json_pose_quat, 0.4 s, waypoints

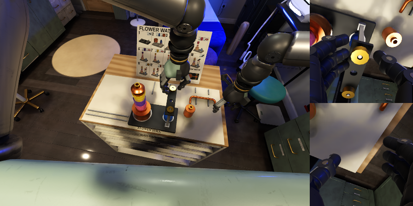R 444 -302 992, 0 0 -100, 42 -91 -1, 64, tips 0 -41 145, 23 40 146, 0 40 147, -23 40 147. L 480 -61 1082, 0 0 -100, 6 -100 0, 36, tips 0 28 145, 23 -26 147, 0 -26 146, -23 -26 146. Base. Head 3 58. Camera 124 1 1515, 53 3 -85, 5 -100 0
{"right": {"position": [0.444, -0.302, 0.992], "rotation": [0.002, -0.976, -0.216, 0.002], "gripper": 0.064, "thumb": [0.000, -0.041, 0.145], "index": [0.023, 0.040, 0.146], "middle": [0.000, 0.040, 0.147], "ring": [-0.023, 0.040, 0.147]}, "left": {"position": [0.480, -0.061, 1.082], "rotation": [0.001, 1.000, 0.030, 0.000], "gripper": 0.036, "thumb": [0.000, 0.028, 0.145], "index": [0.023, -0.026, 0.147], "middle": [0.000, -0.026, 0.146], "ring": [-0.023, -0.026, 0.146]}, "base": [0.000, 0.000, 0.000], "head": [0.045, 1.006]}

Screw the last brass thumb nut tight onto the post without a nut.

{"right": {"thumb": [0.000, -0.042, 0.145]}, "left": {"position": [0.479, -0.060, 1.081], "rotation": [0.001, 0.884, 0.468, 0.000], "middle": [0.000, -0.026, 0.147], "ring": [-0.023, -0.027, 0.146]}}
